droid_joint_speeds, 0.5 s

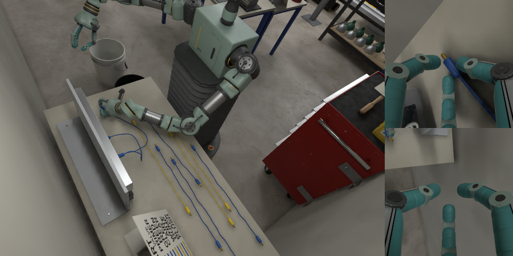R joints 79 53 -57 102 102 -94 104, 613 -273 292, 59 26 -77, 74 -56 37, 26, tips 0 -21 147, 18 11 147, -18 11 146. L joints 48 8 -54 72 77 -59 49, 601 -119 20, 30 -72 -63, -92 -5 -39, 24, tips 0 19 146, 18 -10 147, -17 -10 146. Torso joints 361. Base. Camera 794 625 1018, -45 -35 -83, -80 56 20

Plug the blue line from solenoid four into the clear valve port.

[0.00, 0.00, 0.00, 0.00, 0.00, 0.00, 0.00, 0.81, 0.000, 0.000, 0.000, 0.000, 0.000, 0.000, 0.000, 0.000, 0.000, 0.00, -0.01, 0.00, -0.03, 0.00, 0.01, -0.02, 0.93, 0.000, -0.015, 0.000, -0.015, 0.009, -0.002, 0.013, 0.007, -0.001, 0.000, 0.000, 0.000, 0.000]
